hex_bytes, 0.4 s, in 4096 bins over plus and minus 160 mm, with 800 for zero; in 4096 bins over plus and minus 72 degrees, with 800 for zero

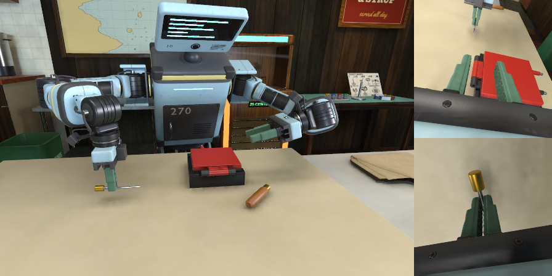R -255 325 558, 0 100 0, -18 0 98, 4. L 131 207 638, -96 27 -11, -12 -1 99, 35. Base. Camera 373, 0 32 95, 100 0 0

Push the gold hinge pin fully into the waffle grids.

6FB815712803800674FF1805800814800800800AF6800800800
